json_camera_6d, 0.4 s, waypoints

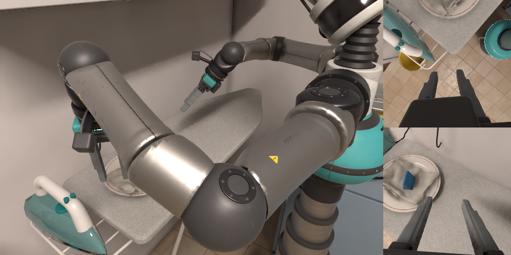R -19 -79 867, -62 62 48, 17 -49 85, 52. L -154 92 506, -1 79 61, 99 -10 13, 32. Camera 1435, -3 -87 -50
{"right": {"position": [-0.019, -0.079, 0.867], "rotation": [-0.764, -0.614, -0.197, 0.172, -0.489, 0.855], "gripper": 0.052}, "left": {"position": [-0.154, 0.092, 0.506], "rotation": [-0.164, -0.605, 0.779, 0.986, -0.096, 0.133], "gripper": 0.032}}

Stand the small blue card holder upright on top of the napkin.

{"done": true}
